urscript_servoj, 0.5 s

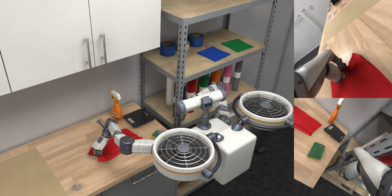R joints 112 40 -73 140 88 -102 96, 317 -70 1060, 0 0 -100, 100 5 0, 22, tips 15 28 124, 24 66 125, 6 66 126, -10 40 66, -22 39 59. L joints 103 61 -112 78 64 -98 116, 458 472 927, 1 2 -100, 17 -98 -2, 0, tips 15 -30 124, 22 -45 124, 6 -45 124, -10 -41 57, -22 -41 51. Torso joints 529. Camera -921 1076 2326, 68 -48 -55, -58 -81 0
servoj([1.9574, 0.6986, -1.2774, 2.4429, 1.5319, -1.7727, 1.6679]) # right
rq_move(196) # right
set_thumb([0.015, 0.028, 0.124]) # right
set_index([0.024, 0.066, 0.125]) # right
set_middle([0.006, 0.066, 0.126]) # right
set_ring([-0.010, 0.040, 0.066]) # right
set_little([-0.022, 0.039, 0.059]) # right
servoj([1.8001, 1.0587, -1.9514, 1.3566, 1.1172, -1.7039, 2.0186]) # left
rq_move(255) # left
set_thumb([0.015, -0.030, 0.124]) # left
set_index([0.022, -0.045, 0.124]) # left
set_middle([0.006, -0.045, 0.124]) # left
set_ring([-0.010, -0.041, 0.057]) # left
set_little([-0.022, -0.041, 0.051]) # left
set_torso([0.529])

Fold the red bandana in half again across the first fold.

rq_move(195) # right
set_index([0.024, 0.065, 0.125]) # right
set_middle([0.006, 0.066, 0.125]) # right
set_little([-0.021, 0.039, 0.059]) # right
servoj([1.8847, 1.0099, -1.8898, 1.3849, 1.1435, -1.8587, 2.0094]) # left
set_thumb([0.017, -0.049, 0.118]) # left
set_index([0.020, -0.038, 0.120]) # left
set_middle([0.005, -0.038, 0.120]) # left
set_ring([-0.010, -0.042, 0.056]) # left
